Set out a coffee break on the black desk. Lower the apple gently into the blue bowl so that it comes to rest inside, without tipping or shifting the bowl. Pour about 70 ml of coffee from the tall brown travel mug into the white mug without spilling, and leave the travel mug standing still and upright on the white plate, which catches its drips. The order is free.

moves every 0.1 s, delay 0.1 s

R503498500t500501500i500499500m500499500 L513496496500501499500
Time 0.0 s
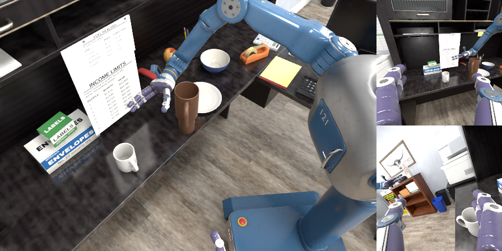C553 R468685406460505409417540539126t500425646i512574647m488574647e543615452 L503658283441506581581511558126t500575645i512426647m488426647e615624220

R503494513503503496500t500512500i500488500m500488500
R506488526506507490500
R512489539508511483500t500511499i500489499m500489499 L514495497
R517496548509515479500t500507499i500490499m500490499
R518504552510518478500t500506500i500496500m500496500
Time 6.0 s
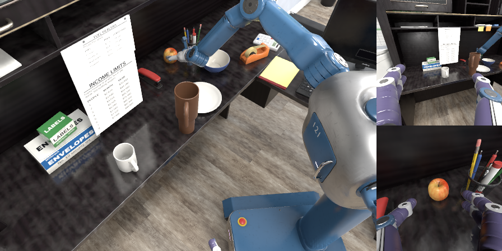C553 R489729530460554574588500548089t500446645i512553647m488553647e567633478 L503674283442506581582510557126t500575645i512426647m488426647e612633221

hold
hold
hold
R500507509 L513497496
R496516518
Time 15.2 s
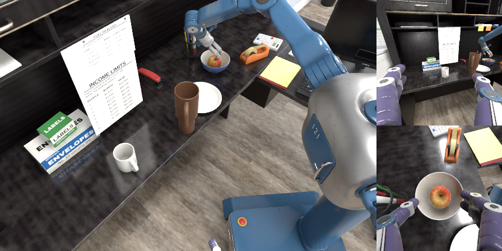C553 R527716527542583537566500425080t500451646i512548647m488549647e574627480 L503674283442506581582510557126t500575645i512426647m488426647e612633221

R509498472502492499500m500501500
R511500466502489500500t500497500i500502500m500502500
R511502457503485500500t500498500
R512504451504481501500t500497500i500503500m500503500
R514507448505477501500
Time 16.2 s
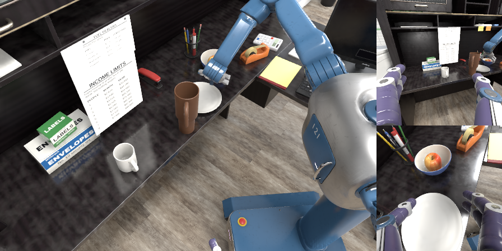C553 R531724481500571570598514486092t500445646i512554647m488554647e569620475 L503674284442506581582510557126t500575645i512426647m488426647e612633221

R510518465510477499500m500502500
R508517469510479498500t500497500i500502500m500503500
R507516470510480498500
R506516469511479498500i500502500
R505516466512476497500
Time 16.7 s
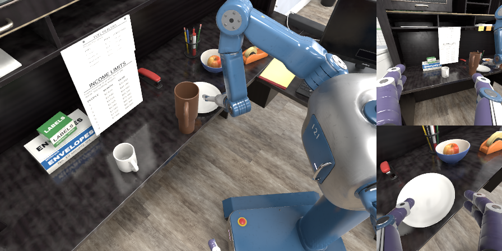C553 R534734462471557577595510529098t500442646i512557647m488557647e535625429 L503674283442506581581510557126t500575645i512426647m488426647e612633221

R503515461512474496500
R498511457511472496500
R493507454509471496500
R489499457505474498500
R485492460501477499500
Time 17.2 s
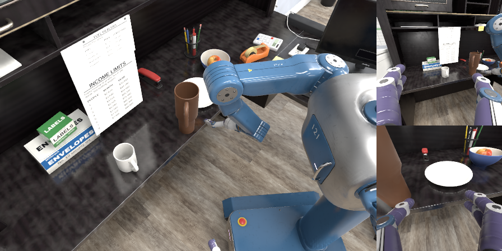C553 R532739440439545564570495571099t500441646i512558647m488558647e534644386 L503674283442506581582510557126t500575645i512426647m488426647e612633221

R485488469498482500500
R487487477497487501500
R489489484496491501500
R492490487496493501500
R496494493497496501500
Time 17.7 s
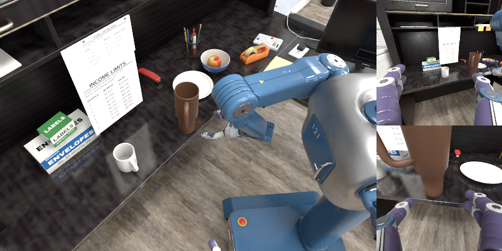C553 R524734426424547545550498587099t500441646i512558647m488558647e539636378 L503674283442506581582510557126t500575645i512426647m488426647e612633221

R500497497499498501500
hold
hold
hold
hold
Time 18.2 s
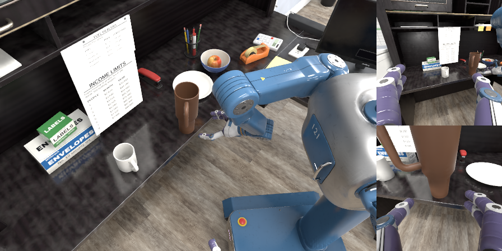C553 R523733425422547541547500588099t500441646i512558647m488558647e538636379 L503674283442506581582510557126t500575645i512426647m488426647e612633221

R503501500
hold
R502501500
hold
hold
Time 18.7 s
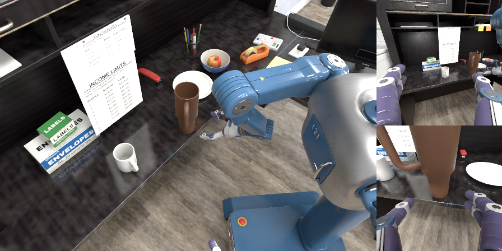C553 R523733425422547541547500588099t500441646i512558647m488558647e538636379 L503674283442506581582510557126t500575645i512426647m488426647e612633221

hold
R493506504502500504500
R483512510504500508500
R474514517506501512500
R469512520507500514500
R468507520508500515500
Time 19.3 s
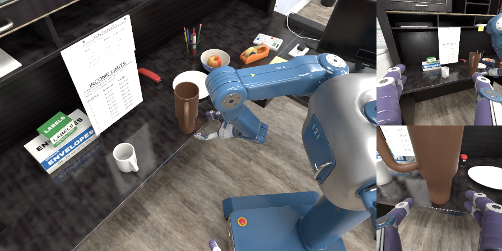C553 R514737430417534545547500588099t500441646i512558647m488558647e531647397 L503674283442506581582510557126t500575645i512426647m488426647e612633221

R470503518508500515500t500501500i500501500
R474501515507500513500t500506500i500497500m500497500
R478500513506500511500m500496500
R481500512505500508500t500504500m500496500
R483500511504499506500t500507500i500491500m500490500
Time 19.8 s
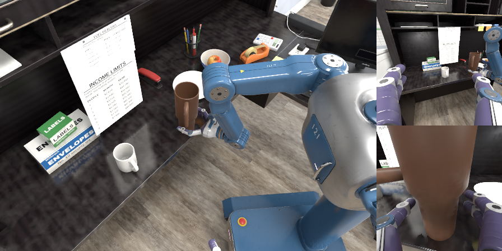C553 R499739438412509548548500588092t500446646i512556647m488555647e530657411 L503674283442506581582510557126t500575645i512426647m488426647e612633221

R486499509502499505500t500500501i500499500m500498500
R489499507501500503500t500509500i500492500m500492500
R495499503t500500499i500496500
Rt500501499i500496500
Rt500499500i500496500
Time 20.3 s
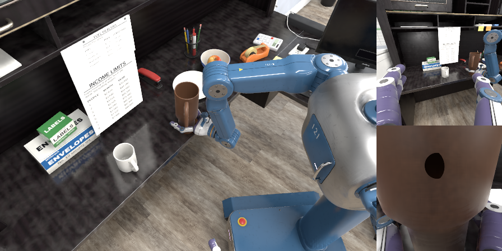C553 R493738441412502547547500588078t500452646i512548647m488546647e530658414 L503674283442506581582510557126t500575645i512426647m488426647e612633221

Rt500502500i500496500m500495500
Rt500504500
Rt500504500i500496500m500495500
Rt500504500i500496500m500495500
Rt500503500i500496500m500495500
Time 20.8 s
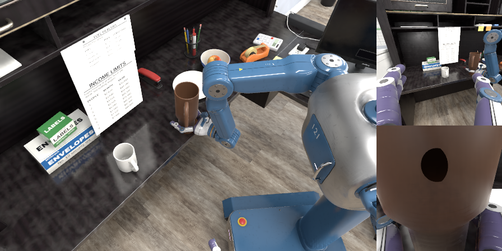C553 R493738441412502547547500588071t500454646i512544647m488541647e530658414 L503674283442506581582510557126t500575645i512426647m488426647e612633221

Rt500504500i500495500m500495500
Rt500505500i500495500m500495500
Rt500505500i500495500m500495500
Rt500505500i500495500m500495500
Rt500505500i500495500m500495500
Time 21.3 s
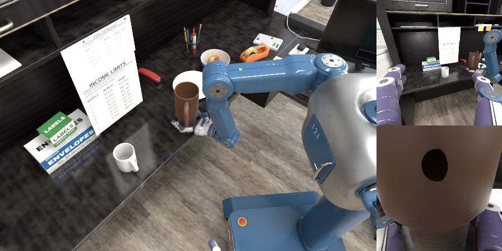C553 R493738441412502547547500588058t500460646i512537647m488534647e530658414 L503674283442506581582510557126t500575645i512426647m488426647e612633221

Rt500505500i500495500m500495500
Rt500505500i500494500m500495500
Rt500505500i500494500m500495500
Rt500505500i500494500m500494500
Rt500505500i500494500m500494500
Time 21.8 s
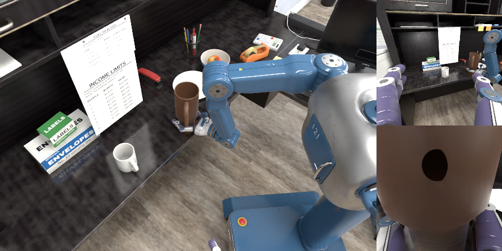C553 R493738441412502547547500588044t500467646i512530647m488527647e530658414 L503674283442506581582510557126t500575645i512426647m488426647e612633221

Rt500500499i500494500m500494500
Rt500499500i500494500m500494500
Ri500494500m500494500
Ri500494499m500494499
Ri500494500m500499500
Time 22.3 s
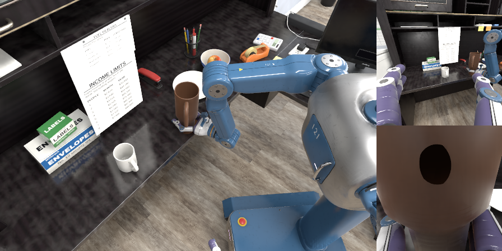C553 R493738441412502547547500588036t500467646i512522647m488519647e530658414 L503674283442506581582510557126t500575645i512426647m488426647e612633221

Ri500494500
Rt500506499i500496499m500495499
Rt500518495i500489495m500486495
Rt500528490i500481491m500479491
Rt500528489i500480491m500479490
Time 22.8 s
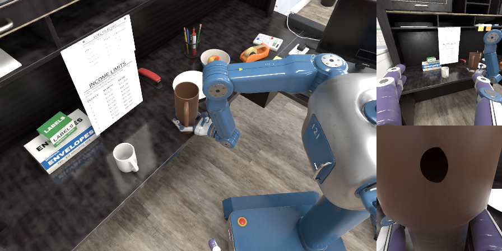C553 R493738441412502547547500588027t500472644i512516645m488515646e530658414 L503674283442506581582510557126t500575645i512426647m488426647e612633221

Rt500524491i500482493m500481492
Rt500522492i500486496m500485495
Rm500486496
Ri500488496
hold
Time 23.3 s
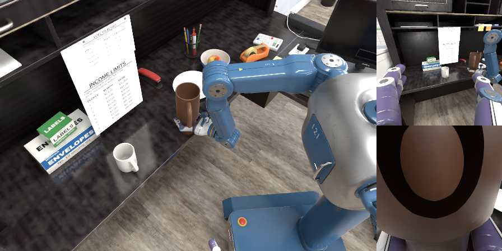C553 R493738441412502547547500588016t500476643i512510643m488510643e530658414 L503674283442506581582510557126t500575645i512426647m488426647e612633221

R500498499
R493490494
R486482488501499498500
R483480486505499493500
R485482487509499488500
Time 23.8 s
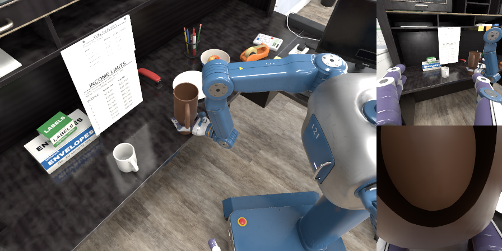C553 R488734438412503546546497589016t500476643i512510643m488510643e530651410 L503674284442506581582510557126t500575645i512426647m488426647e612633221

R489486490510499486500
R491490492510499484500
R493493494510499484500
R493493494510499485500
R494494494510500485500
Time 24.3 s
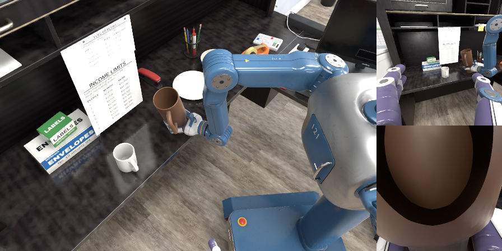C553 R482730433413517547540467586016t500476643i512510643m488510643e531638405 L503674284442506581582510557126t500575645i512426647m488426647e612633221

R493494494510500485500
R493494495510499486500
R493494495510499486500i500489497
R494495495511499485500
R494496495510499485500
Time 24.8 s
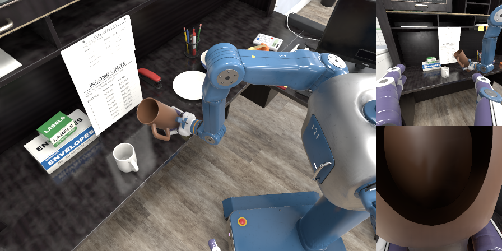C553 R477728431419528551527441576016t500476643i512510643m488510643e533629399 L503674284442506581582510557126t500575645i512426647m488426647e612633221

R493496495510499485500
R493496495510499486500
R494497495510499486500
R495497496510499487500
R496497496508499489500
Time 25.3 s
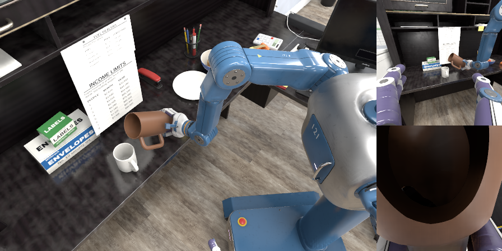C553 R472728428427537557507421561016t500476643i512510643m488509643e536625394 L503674283442506581582510557126t500575645i512426647m488426647e612633221

R497498497505500492500
R498498498504500494500
R500498499502500495500
R501498499500500497500
hold
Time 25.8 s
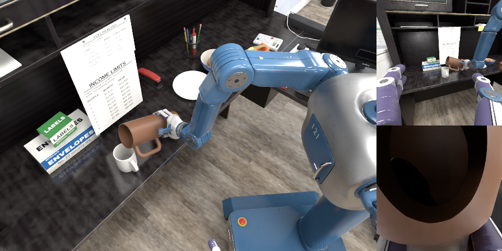C553 R470728427431541560496415552016t500476643i512510643m488509643e536625392 L503674283442506581582510557126t500575645i512426647m488426647e612633221

hold
hold
Rt500523491
R503497500
R503496501
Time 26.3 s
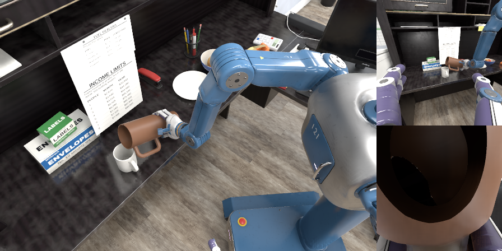C553 R470728427432541560496415552016t500476643i512510643m488509643e536625392 L503674283442506581582510557126t500575645i512426647m488426647e612633221

hold
hold
hold
R503496500501500498500
R503494500504500495500
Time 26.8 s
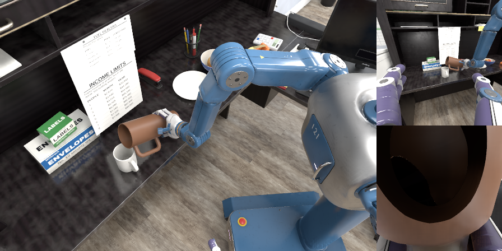C553 R470728427432541561495415552016t500476643i512510643m488509643e536624392 L503674283442506581582510557126t500575645i512426647m488426647e612633221

R503493500505500493500
R504494500504500494500
R503494500503500495500
R503494500502500495500i500486494m500485494
R502492500502500496500
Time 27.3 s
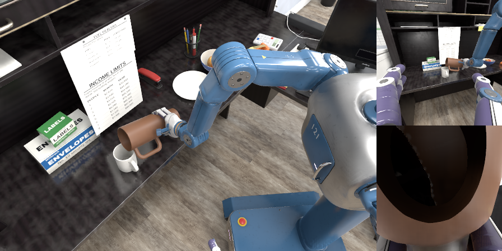C553 R471726428436542565486411544016t500476643i512509643m488509643e537622391 L503674283442506581582510557126t500575645i512426647m488426647e612633221

R502491499502500497500
R502491499502500497500
R503493499501500498500
R503493500500500498500
R502493500500500498500
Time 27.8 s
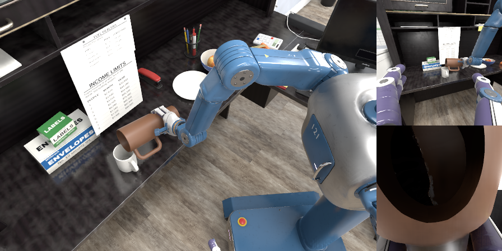C553 R471723428439542567480410539015t500476643i512508642m488508643e539620389 L503674283442506581582510557126t500575645i512426647m488426647e612633221

R502494500500500499500
R503495499500500499500
R503495499
R502495499
R502496499499500500500
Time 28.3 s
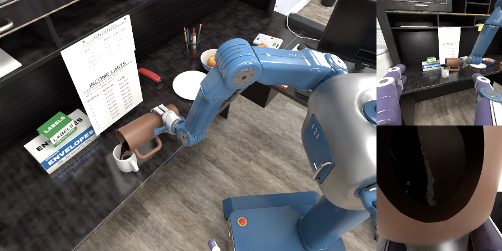C553 R470721428440542568477410537015t500476643i512508642m488508643e539619389 L503674283442506581582510557126t500575645i512426647m488426647e612633221

hold
R503498500
hold
hold
hold
